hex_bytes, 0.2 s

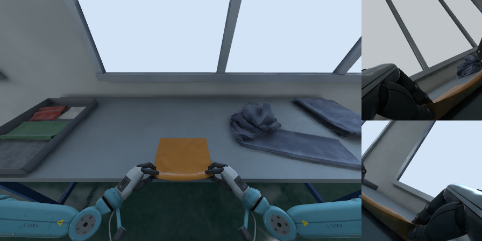R 113 464 231, -57 63 52, -26 -74 62, 0, tips 16 37 126, 21 52 126, 4 51 126. L -102 463 229, 58 63 51, -26 74 -62, 0, tips 15 -37 126, 22 -51 126, 4 -51 126. Base. Head 0 40. Camera 501, 0 64 77, 100 0 0

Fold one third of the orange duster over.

7F585C7D89068B4818FF480281A7FB7FF7F67F48008008007F679E7D770F8B87F1FFF81B72B77C7F28827A680B8447D1800800800800800
